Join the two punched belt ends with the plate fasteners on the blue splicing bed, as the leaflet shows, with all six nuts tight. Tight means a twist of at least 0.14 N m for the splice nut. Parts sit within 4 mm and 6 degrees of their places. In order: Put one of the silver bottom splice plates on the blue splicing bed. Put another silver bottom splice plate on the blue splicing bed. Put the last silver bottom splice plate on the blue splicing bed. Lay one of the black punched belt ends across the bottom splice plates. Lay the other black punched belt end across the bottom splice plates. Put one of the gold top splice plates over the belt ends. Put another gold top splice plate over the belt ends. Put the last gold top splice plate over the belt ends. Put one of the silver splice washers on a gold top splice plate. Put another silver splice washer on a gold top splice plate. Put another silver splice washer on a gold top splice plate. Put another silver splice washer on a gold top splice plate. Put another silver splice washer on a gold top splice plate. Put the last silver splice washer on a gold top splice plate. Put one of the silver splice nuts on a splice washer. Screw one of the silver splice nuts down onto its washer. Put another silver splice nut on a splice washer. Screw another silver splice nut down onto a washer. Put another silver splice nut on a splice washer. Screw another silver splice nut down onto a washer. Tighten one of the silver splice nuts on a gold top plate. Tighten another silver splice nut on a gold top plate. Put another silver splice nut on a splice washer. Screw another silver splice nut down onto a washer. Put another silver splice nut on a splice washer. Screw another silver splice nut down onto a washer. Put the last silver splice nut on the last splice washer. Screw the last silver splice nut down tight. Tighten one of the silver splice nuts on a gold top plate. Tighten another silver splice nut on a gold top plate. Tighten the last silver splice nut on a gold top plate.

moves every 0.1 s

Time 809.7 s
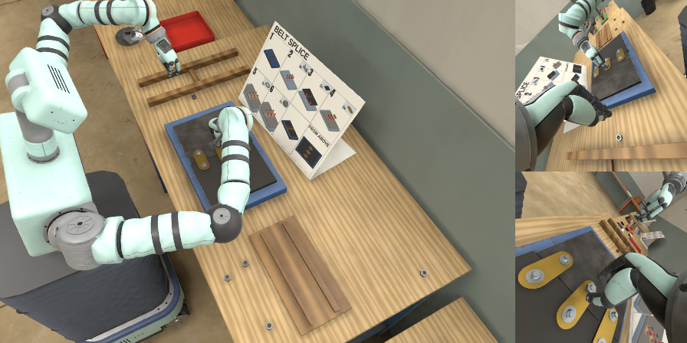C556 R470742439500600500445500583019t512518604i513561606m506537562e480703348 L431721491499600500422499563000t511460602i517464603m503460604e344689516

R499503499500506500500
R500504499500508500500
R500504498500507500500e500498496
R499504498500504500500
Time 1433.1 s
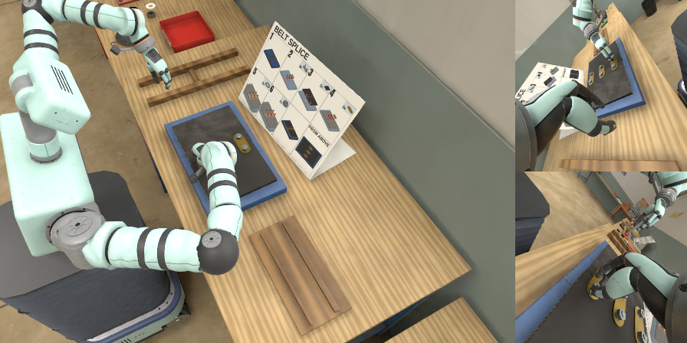C556 R459744418495599509448490585015t513529605i518561605m502552607e479688325 L425722481500600500421501562017t513481604i513440605m505463562e336678511

Rt500519494
Rt500519493m501492496
hold
hold
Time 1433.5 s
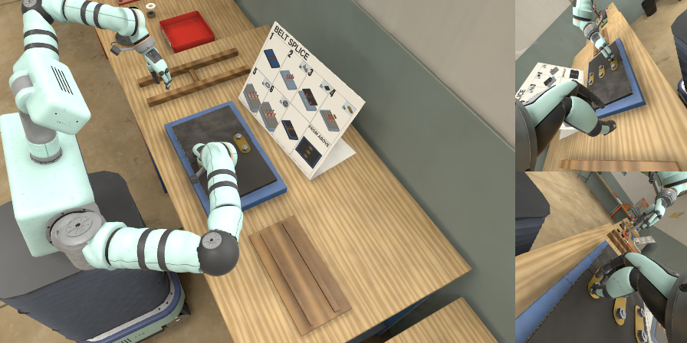C556 R459744418495599509448490585013t513532605i518561605m502554607e479688325 L425722480500600500421501562017t513481604i513440605m505464562e336678511

hold
R498499501500502500500
R498499501500504500500
R498499501500505500500
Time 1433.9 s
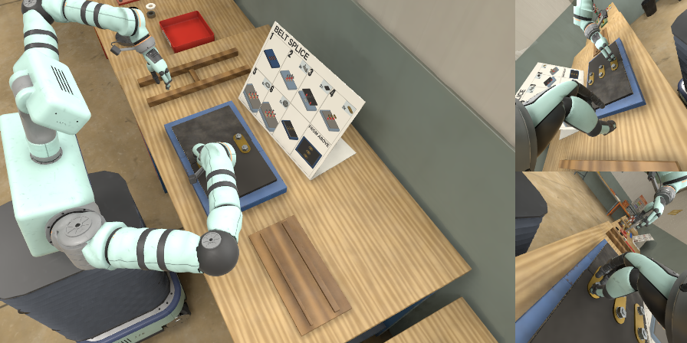C556 R459744418495599509451490586013t512532605i518561605m502555607e479687324 L425722480500600500421501562017t513481604i513440605m505463562e336678511

R498499501500505500500
R498499502500504500500
R498499502500504500500
R498499502501505500500t501500499
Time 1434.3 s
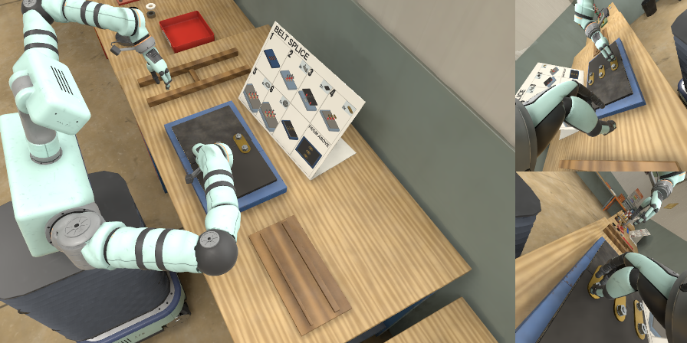C556 R458744418496599509457490590014t512531605i518561605m502555607e479685324 L425722480500600500421500562017t513481604i513440605m505464562e336678511

R498499501501505500500m501491496
R499499501500505500500t502502497m500492496
R500499500500505500500t502506497
R500498499500505500500t501510496
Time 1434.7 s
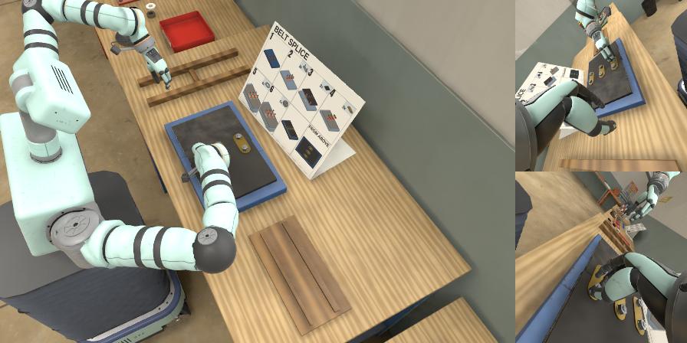C556 R458744419496599510464490593015t514529604i518561605m502552605e478683324 L425722481500600500421501562017t513481604i513440605m505463562e336678511

R500498499500504500500t500515495
hold
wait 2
Rt497506498m501493497
Rt496506497
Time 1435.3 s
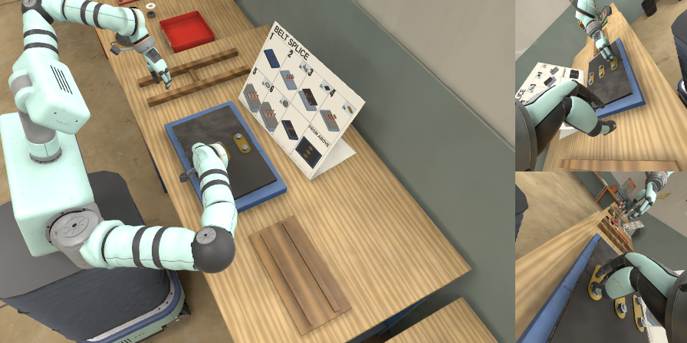C556 R458744419496599510466490594008t516536602i518561605m502553605e478682324 L425722481501600500421501562017t513481604i513440605m505463562e336678511

Rt495506497m501493496
Rt494506497
Rt493506497
R501498500500501499500
R500496499499501499500
R500494499497500499500
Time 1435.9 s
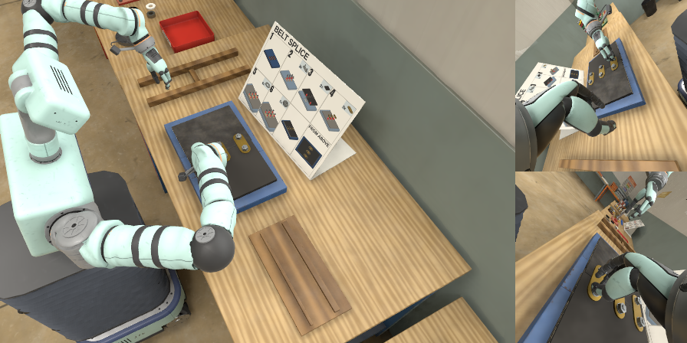C556 R458744418497600508467491594007t515537602i518561605m502552604e478681324 L425722481500600500421501562017t513481604i513440605m505463562e336678511

R500493500496500498500
R500492500496500498500
R499494499t501503499
R498497499
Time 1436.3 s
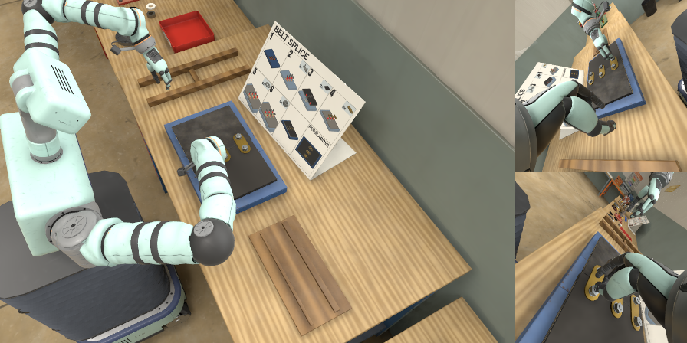C556 R458742419499600503467496594000t511541600i518561605m502547602e477679326 L425722481500600500421501562017t513481604i513440605m505463562e336678511

hold
hold
Rt501495503m501506503
Rt500480504m501513503
Rt500477504m501513503
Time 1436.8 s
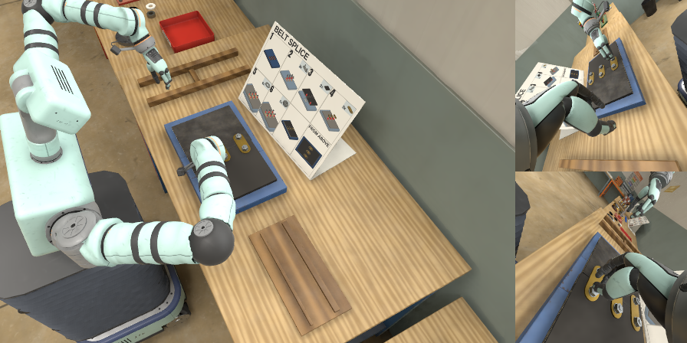C556 R458742419499600504467496594004t513539601i518561605m503549603e477678326 L425722481500600500421501562017t513481604i513440605m505463562e336678511

Rm501509501
hold
hold
hold
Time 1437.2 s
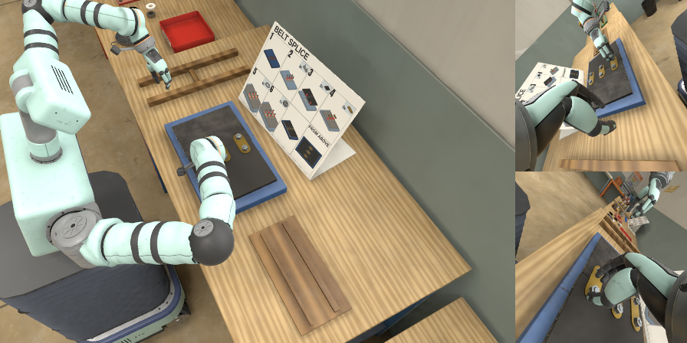C556 R458742419499600504467496594030t513518604i518561605m504561605e477678326 L425722481500600500421501562017t513481604i513440605m505463562e336678511

hold
hold
R499495499500504502500
R500491498500507505500
R500488498501510507500e497494494
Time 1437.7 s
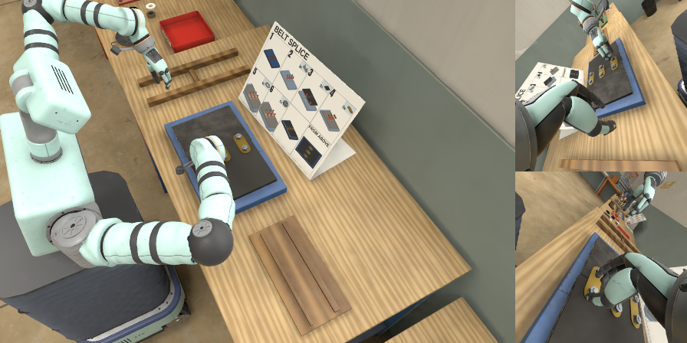C556 R458740419496600504471496595031t513518604i518561605m504561605e477678325 L425722481500600500421501562017t513481604i513440605m505463562e336678511

R500488498502511508500e496493494
R499492498501507505500e498497496
hold
hold
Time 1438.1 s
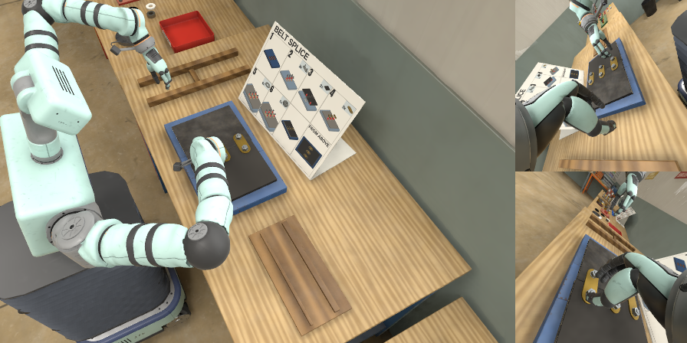C556 R457737418488599506483492598031t513518604i518561605m504561605e475675323 L425722481501600500421501562017t513481604i513440605m505463562e336679511

hold
R499498499
hold
Rt500499500i500502501
Rt500493501i499509502m500493497
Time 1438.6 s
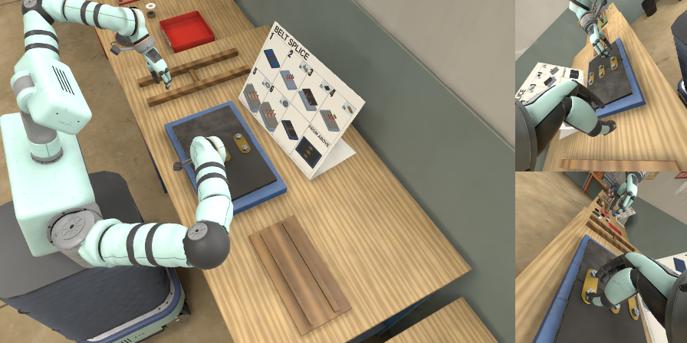C556 R458737418488599506483492598031t513517604i518561605m504561605e475675323 L425722481500600500421501562017t513481604i513440605m505463562e336678511

Rt500484501i497518501m500482483
Rt500477500i496521499m501476466
Rt500478498i496519497m501483466
Ri497512497
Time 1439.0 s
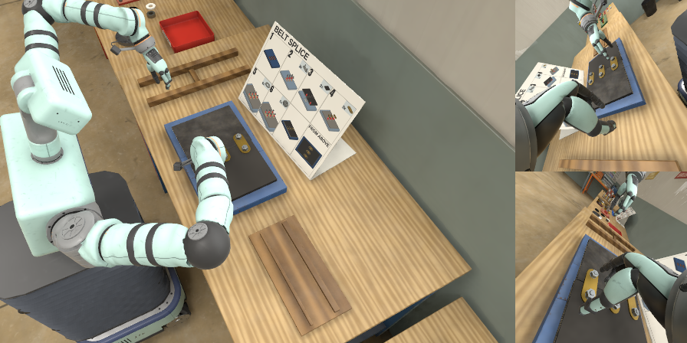C556 R458737418488599506483492598052t513496605i515583606m505537574e475675323 L425722481500600500421501562017t513481604i513440605m505463562e336678511

Rm500500489
Rm500501494
hold
R500499499501503502500t500505501i500490501
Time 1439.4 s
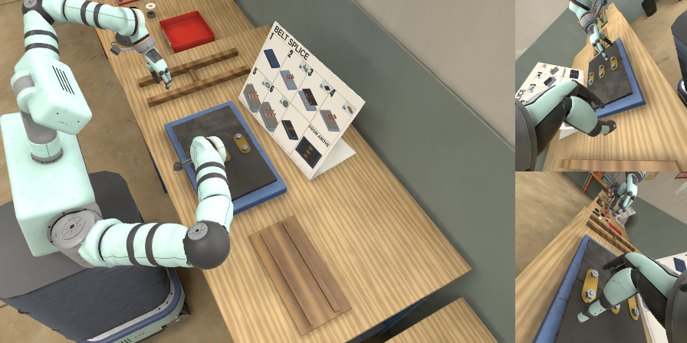C556 R458737418488599506483492598061t513490603i513589604m505537563e475675323 L425722481500600500421501562017t513481604i513440605m505463562e336678511

R501499499501507505500t500511501i500484501
R501500499501510507500t500513501i500485501
R501500499501512509500t500512500i500487500
R502499499502514510500t500511500i500487500
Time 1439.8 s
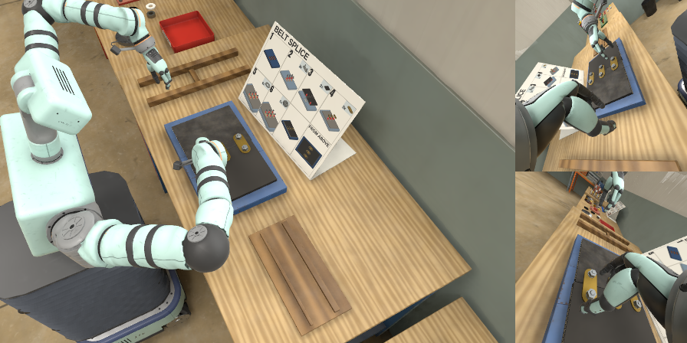C556 R458737419479597509498490599039t513503605i513572605m505537562e475675322 L425722481500600500421501562017t513481604i513440605m505463562e336678511

R502500499502514510500t500512500i500488500
R502500499502514510500t500512500i500495500
R502501498501514510500t500510500i500496500
R501501498501514510500t500500499i500496500e497493500
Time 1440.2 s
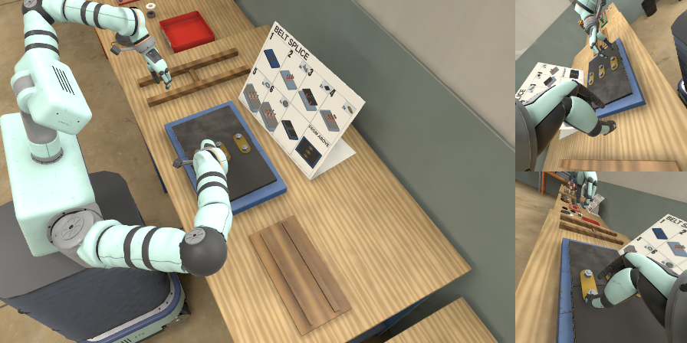C556 R459738419467593518521489597021t513516605i513562605m505537562e474674320 L425722481500600500421501562017t513481604i513440605m505463562e336678511

R501500499502514510500t500507499i501487498m501500498e496490501
R501500499502514510500t500502500i500499500m501500500e496488503
R501500498501514509500t500508499i500495499e497491503
R501500498501513509500t500500501i499506501m500500501
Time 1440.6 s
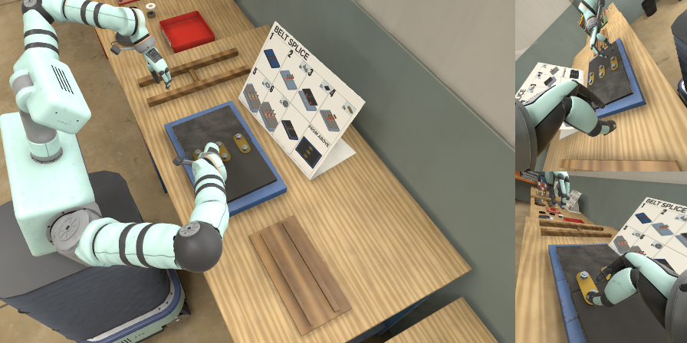C556 R460738419458586528543492590014t513520604i513556605m506537562e472669320 L425722481500600500421501562017t513481604i513440605m505463562e336678511

R500502499502513510500
R501502500502514510500
R502503499501514510500t500499500
R501505499501511508500
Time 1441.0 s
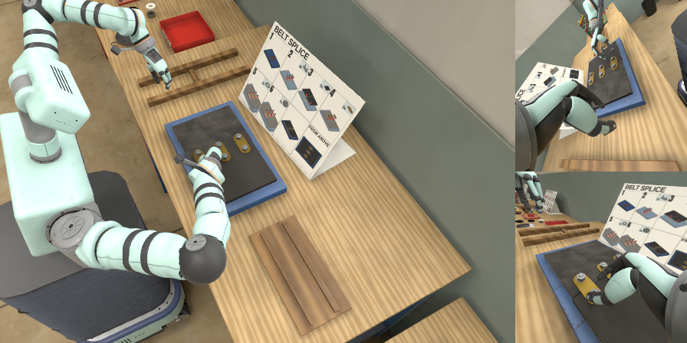C556 R460739419452579539561499579017t513519605i513560605m506537562e474677316 L425722481500600500421501562017t513481604i513440605m505463562e336678511

R500508499
R499509499501502501500
R499507499
R499504499
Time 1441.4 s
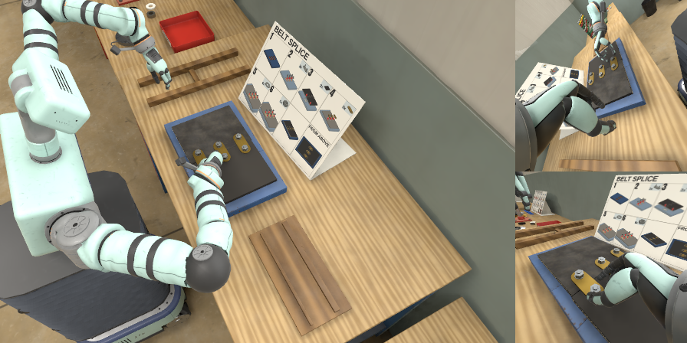C556 R460743419451577542565500576017t513519605i513560605m506537562e476683315 L425722481500600500421501562017t513481604i513440605m505463562e336678511

hold
hold
hold
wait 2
R498500499
